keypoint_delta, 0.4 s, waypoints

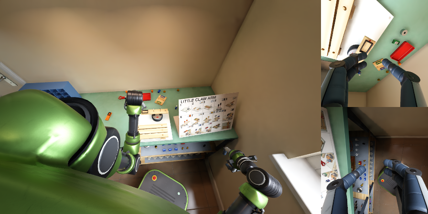R 385 673 139, 13 97 22, 21 19 -96, 41, tips 0 -30 145, 12 28 147, -12 29 147. L -135 601 486, 14 95 28, -52 -16 84, 34, tips 0 26 145, 12 -25 147, -12 -25 147. Base. Camera 1577, 0 79 61, 100 0 0

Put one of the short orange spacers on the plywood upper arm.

R500500500499499504501501495t500501500i500500500m500501500 L408513584465474540509479575t500500500i500500500m500499500 B500500500
